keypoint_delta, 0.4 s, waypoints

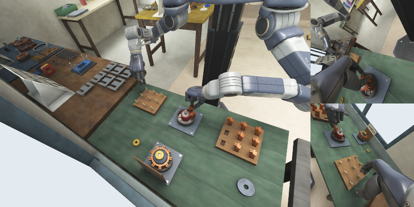R -157 513 614, 0 100 0, -4 0 -100, 52, tips 15 14 124, 24 81 126, 6 81 125, -10 40 66, -21 39 59. L 92 547 412, -24 96 -10, 48 3 -88, 0, tips 15 -35 124, 16 -55 125, 6 -45 63, -10 -43 56, -22 -42 51. Base. Camera 1441, -13 77 63, 99 17 0

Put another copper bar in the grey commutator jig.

R500500500500500496500500505t500501500i500500500r500500500l500500499 L502504500496499499495498498t501487496i502513495m500500500r500500500l501501500 B500500500
